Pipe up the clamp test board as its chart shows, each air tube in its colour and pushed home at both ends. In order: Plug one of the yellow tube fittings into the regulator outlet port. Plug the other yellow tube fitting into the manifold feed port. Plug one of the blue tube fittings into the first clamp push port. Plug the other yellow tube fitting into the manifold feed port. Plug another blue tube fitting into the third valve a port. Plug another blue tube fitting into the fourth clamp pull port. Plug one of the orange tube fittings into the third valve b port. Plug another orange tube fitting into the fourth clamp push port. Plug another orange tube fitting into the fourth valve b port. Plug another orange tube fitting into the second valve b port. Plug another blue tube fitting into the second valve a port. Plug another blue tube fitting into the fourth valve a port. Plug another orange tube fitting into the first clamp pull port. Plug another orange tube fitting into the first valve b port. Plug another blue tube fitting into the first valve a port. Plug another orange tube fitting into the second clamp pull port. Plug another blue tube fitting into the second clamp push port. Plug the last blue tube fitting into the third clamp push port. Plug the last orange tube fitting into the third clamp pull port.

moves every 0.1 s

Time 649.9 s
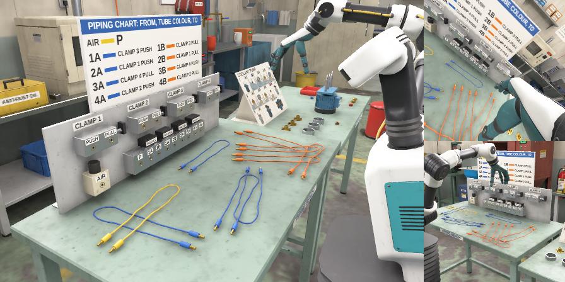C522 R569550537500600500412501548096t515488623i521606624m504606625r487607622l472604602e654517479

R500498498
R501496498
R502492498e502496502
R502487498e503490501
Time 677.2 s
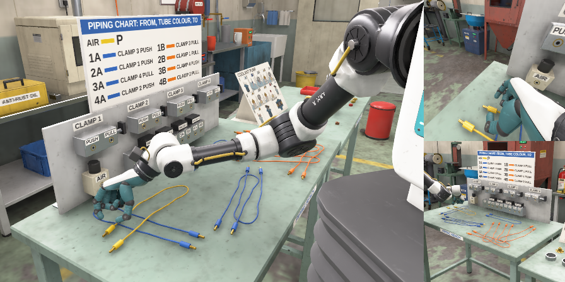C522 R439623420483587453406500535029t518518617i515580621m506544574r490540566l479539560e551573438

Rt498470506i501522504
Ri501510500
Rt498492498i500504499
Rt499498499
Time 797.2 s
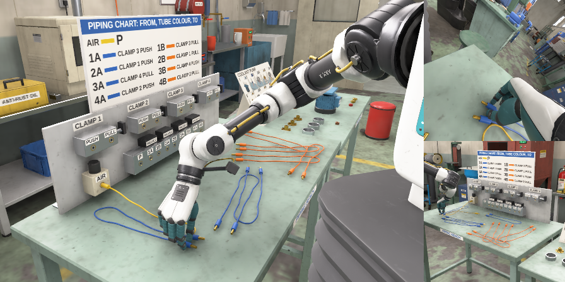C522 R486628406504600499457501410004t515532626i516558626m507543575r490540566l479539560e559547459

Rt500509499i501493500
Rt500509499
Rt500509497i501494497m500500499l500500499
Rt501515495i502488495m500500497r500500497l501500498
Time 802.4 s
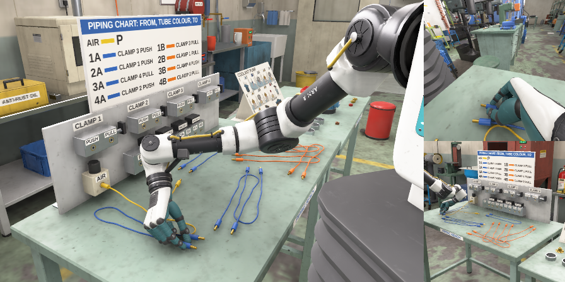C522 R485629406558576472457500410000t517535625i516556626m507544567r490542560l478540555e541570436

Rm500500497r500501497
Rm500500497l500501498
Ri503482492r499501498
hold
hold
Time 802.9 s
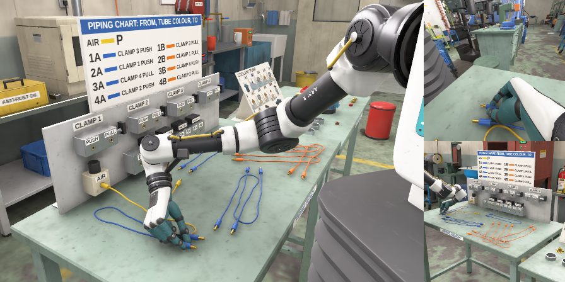C522 R485629406558576472457500410000t517536625i516555625m507544564r489543557l478542552e541570436

R502504500
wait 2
R501503500
R501501500
hold
R501500500
R501499500
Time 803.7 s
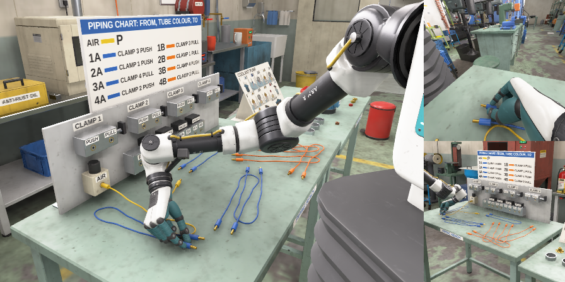C522 R485629406558576472457500410000t516536625i516555625m507544564r489543557l478542552e541570437

R501498500
hold
R501497499
R501496499t500513496i502487495m500501499r500500499l500500499
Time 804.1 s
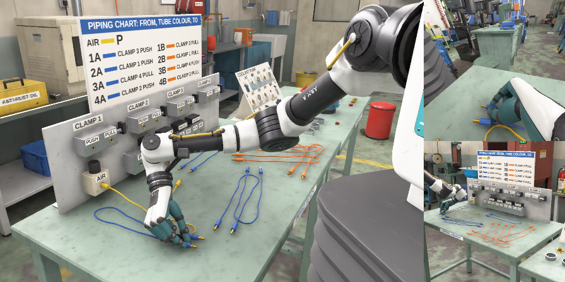C522 R485628406558577472457500410000t514536625i516555625m507544564r489543557l478542552e541569437

R501496499t500509497i501491497
R501495500
R501494500l501500500
R501493500t502509497m500499501r500500501
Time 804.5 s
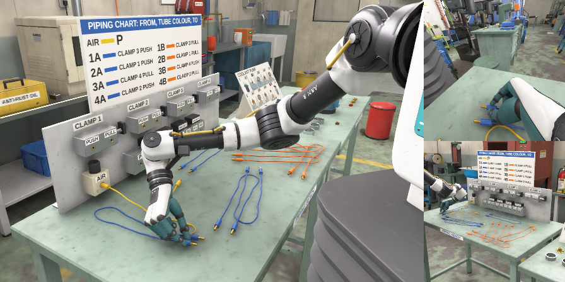C522 R485627406558577472457500410000t514535625i516555626m507545563r490543556l478542551e542568438

R501493499
hold
R500497499
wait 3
R502497501500499500500
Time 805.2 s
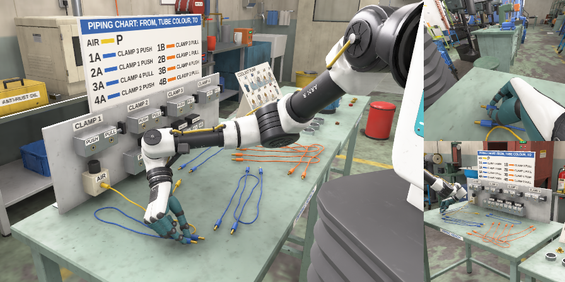C522 R485626406558577472457500410000t514535625i516555626m507544564r490543557l478542551e542568439

R503495503500498500500
R505495507500497500500
R507495509500497500500
R508496510500496500500
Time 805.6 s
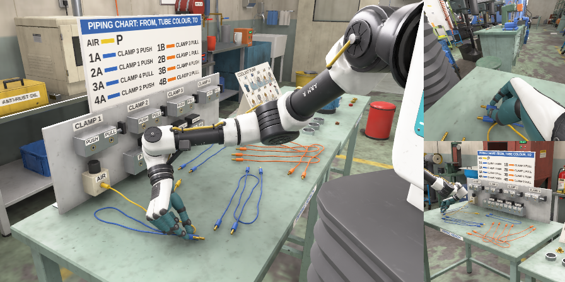C522 R487624409559577474460500409000t514535625i516555626m507544564r490543557l478542551e542566441

R507498509500495500500
R505500507500496500500
R503500504
R502499501500499500500
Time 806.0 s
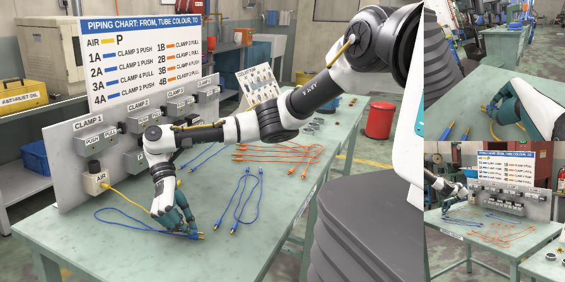C522 R489624413560577477465500406000t514535625i516555626m507544564r490543557l478542551e542565442

R502499500
hold
Rt503510498
hold
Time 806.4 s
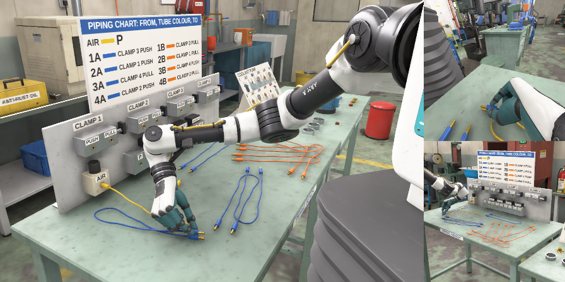C522 R489625413560577477465500406000t514535625i516555626m507544564r490543557l478542551e542565442

R500499499
R500500499
R500501498
R500501499
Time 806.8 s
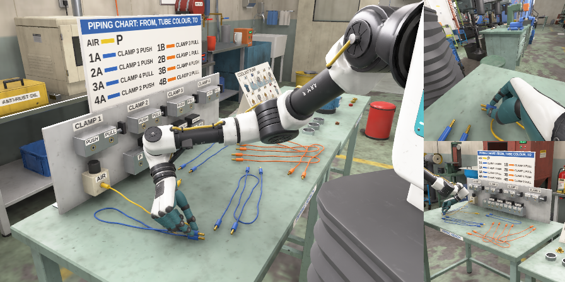C522 R489625413560577477465500406000t516535625i516555626m507544564r490543557l478542551e542566441

R500500499
hold
R501499499
hold
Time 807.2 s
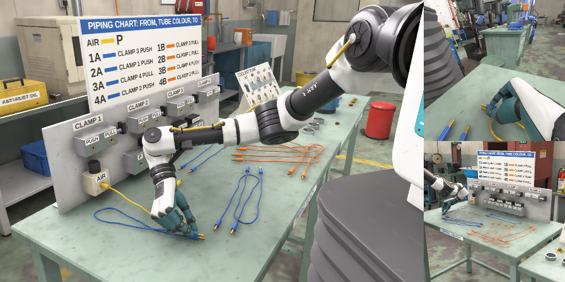C522 R489625413560577477465500406000t516535625i516555626m507544564r490543557l478542551e542566441

hold
Rt500508498i501493498l500500501
Rt500507498i501494498m500500501r500499501
R501500499m500500502r500499502l501499502
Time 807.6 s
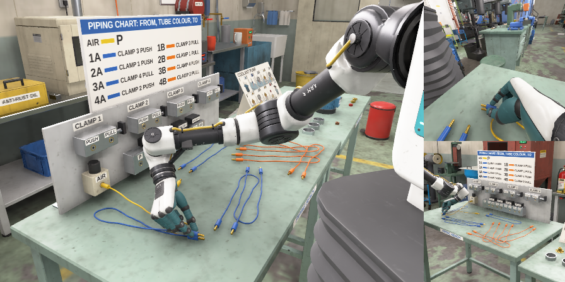C522 R489625413560577477465500406000t516535625i516556626m507544564r490543557l478542552e542566441

R501501499
R500501499m500500502
R500502499
hold
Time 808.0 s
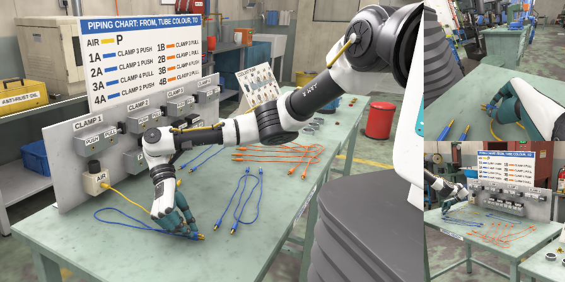C522 R489626412560577477465499406000t517535625i516556626m507544566r490542559l479541553e541566440

R501502500
R501503500t498506498r500500501l500500501
R501503500
hold
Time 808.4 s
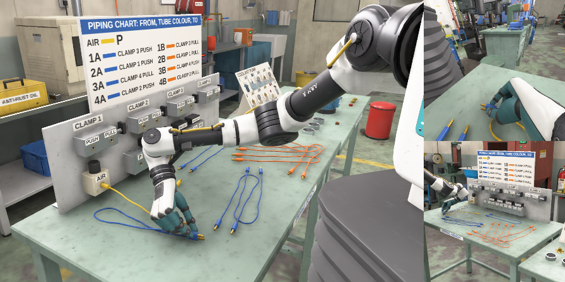C522 R489626412560577477465499406000t517535625i516556626m507544567r490542560l478541554e541567440

Rm500500501
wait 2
R502502501t497505498i501494498r500499501l500500501
Rt497504499i501495499m500499501
Rm500499502r500499502l501499502
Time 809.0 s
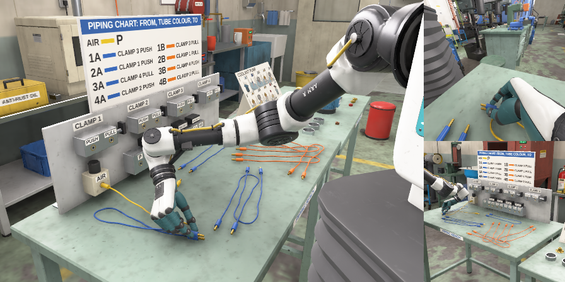C522 R489626413560577477465499406000t517535625i516556626m507544567r490541560l478541554e541566440

Ri500496499
Rm499500502r500500502
Rl500500501
Rt498504499i500496499m500500502
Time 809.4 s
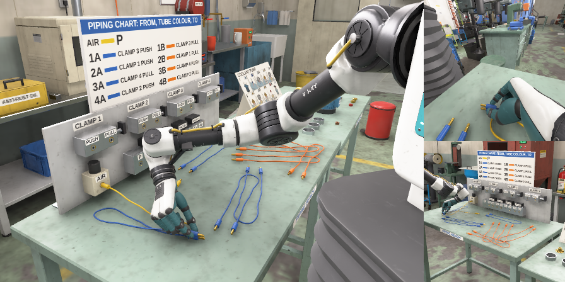C522 R489626413560577477465500406001t516534625i516557626m506543570r490541563l479540556e541567440

Rr500500501l500500501
hold
hold
hold
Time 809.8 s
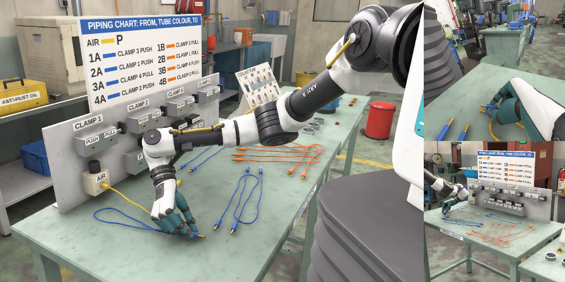C522 R489627413560577477465500406001t515534625i516558626m507543571r490541563l479540557e541567440

hold
hold
hold
hold
Rm500500501
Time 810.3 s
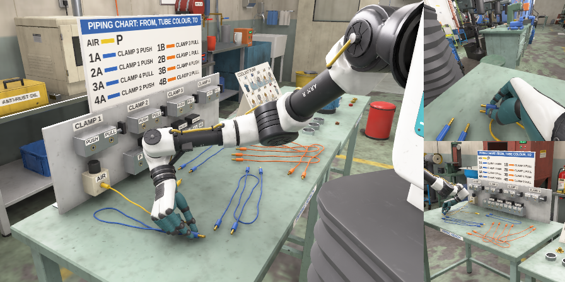C522 R489627413560577477465500406001t515534625i516558626m507543571r490541563l479540557e541567440

Rt500508498i502491497
Rt501515495i503484494m500500498r500500499l500500499
Rt502522492i504478490m500500497r500500497l500500498
Rt502523491m500500497
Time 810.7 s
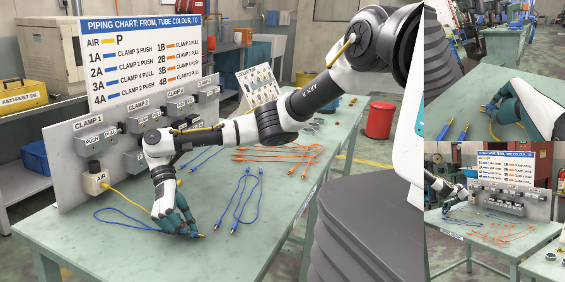C522 R489627413560577477465500406000t515535625i517555626m507543570r490541562l479540556e541567440

Rm500500497r500500497l501501498
Rm500500497r500501497l501501498
Rm500500497l501501498
hold
Rm500500497r500501497l500500498
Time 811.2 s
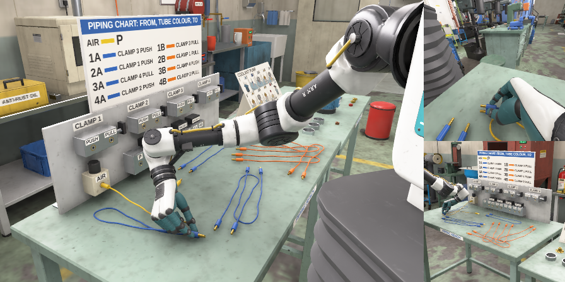C522 R489627413560577477465500406000t515535625i517556626m507543566r490542558l479541553e541567440

hold
hold
R501498499m500501499r500501499l500501499
R501496499
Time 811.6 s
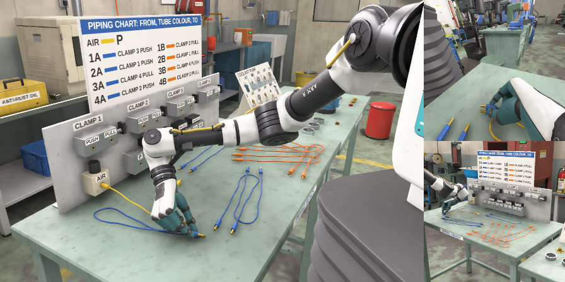C522 R489627413560577477465500406000t515535625i517556626m507544564r490542556l479541551e541567440

R501495499
R500494499t503516495i502485494m500501499
Rt503511497i500490496
R501497499
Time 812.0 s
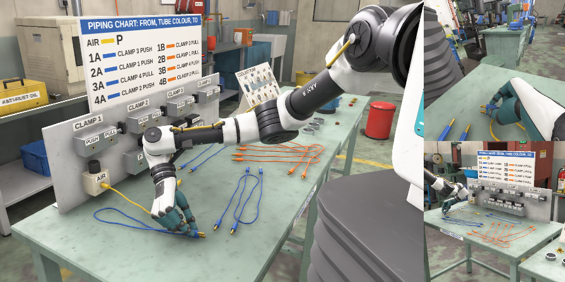C522 R489625413560577477465500406001t515535625i516556626m507545562r490543556l479542551e542566441

Rt503511497
hold
hold
hold
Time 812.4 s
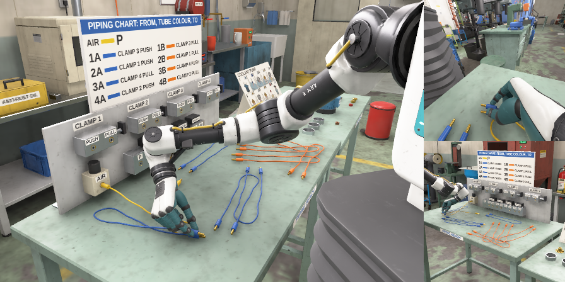C522 R489625413560577477465500406001t516535625i516556626m507545562r490543556l479542551e542566441

hold
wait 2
R501498501500495500500
R501498502500491500500
R501498501500493500500
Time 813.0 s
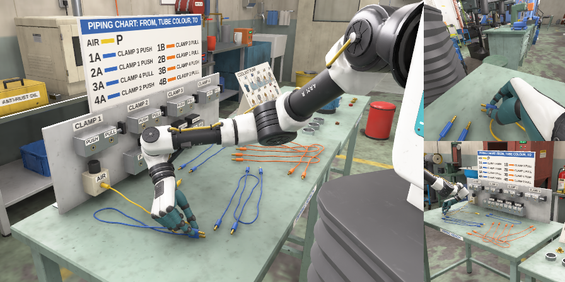C522 R489625414561577481471499404001t516535625i516556626m507545562r490543556l479542551e540567439

R501499501
R501500501
hold
hold
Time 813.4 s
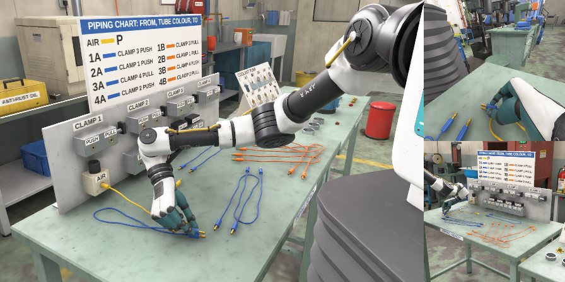C522 R490626415562577482473499404001t516535625i516556626m507545562r490543556l479542551e539567438

Rt500512497
hold
hold
Rt501510497i502491497
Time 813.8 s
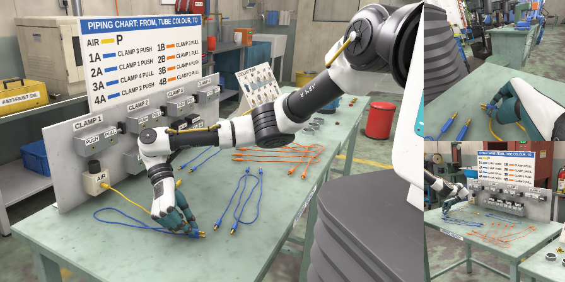C522 R490626414562577482473499404001t515535625i516556626m507545562r490543556l479542551e539567438

R501499499t501508498i501492498m500500501r500500501l500500501
Rt501506498i501494498m500499503r500499502l500499502
R501500499m500499504r500499503
R501500499l501499502
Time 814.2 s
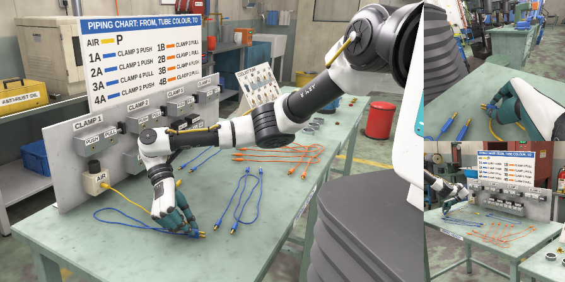C522 R490626414562577482473499404001t515535625i516557626m507544565r490542558l478541553e539567438

R501500499m500500502r500499502
R501500499i501494499m500500502l500500502
R501500499t500505499i501495499r500499502
Rm500499502l500499502
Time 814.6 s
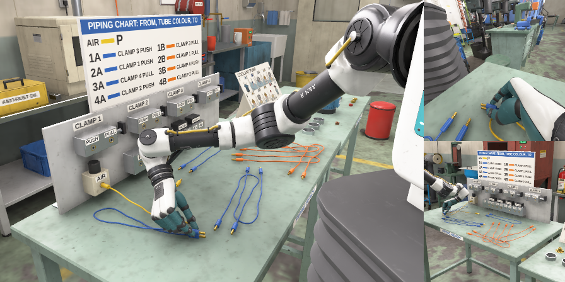C522 R490626414562577482473499404001t516535625i516557626m507544568r490541560l478541555e539568438

Ri500495499m500499502r500500502
Ri500496499m500500502
Rt499504499m500500502r500500502l500500501
hold
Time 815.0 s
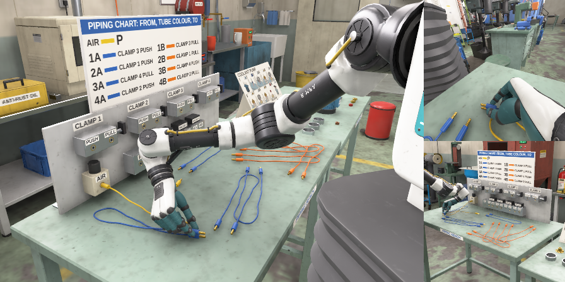C522 R490626414562577482473499404001t516535625i516557626m507544570r490541562l479539556e539568438

Rl500500501
Rm499500501
Rt499510497i502489496
Rt500519493i504480492m500500499r500500499l501500499
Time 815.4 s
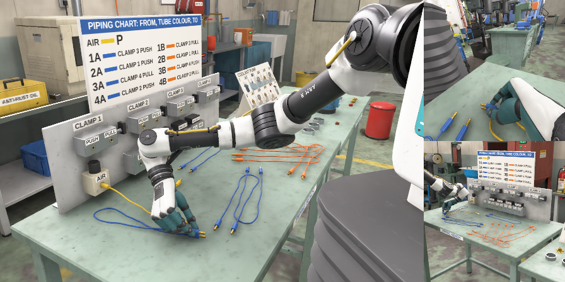C522 R490626414562577482473499404001t516534625i516557626m506543571r490541563l478539557e539568438

Rt502529488i506472486m500500497r500500497l501501498
Rt502530487i504471485
Rt503526489i501474486m500500497r500500497l500500498
Rt505529487i504472485m500500497r500500497l500500498
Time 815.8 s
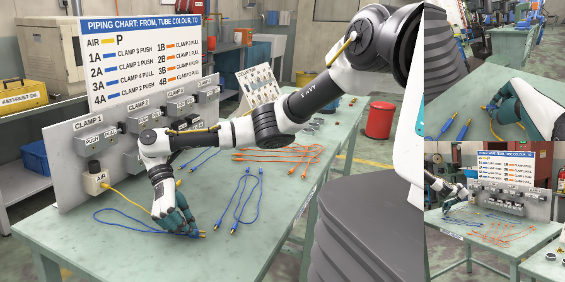C522 R490626414562576482473499404000t513536625i517556626m506543568r490541561l479540555e539568438

Rt507529487m500500497l500500498
Ri505472486m500500497r500501497l500501498
Rl500501498
Rm500501498
